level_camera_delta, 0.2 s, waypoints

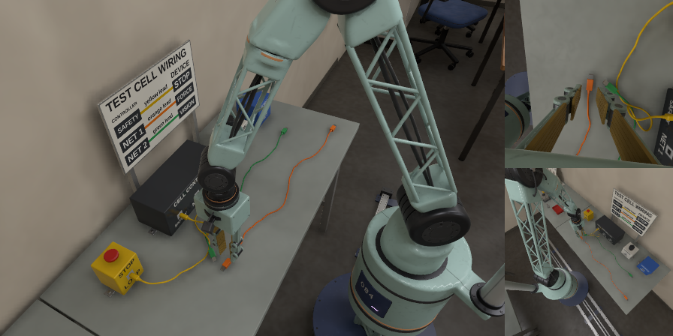R -91 909 579, 0 100 0, -83 0 55, 36. Base. Camera 977, -1 70 71, 100 2 0

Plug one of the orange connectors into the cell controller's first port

R498523502500500500491 B500500500
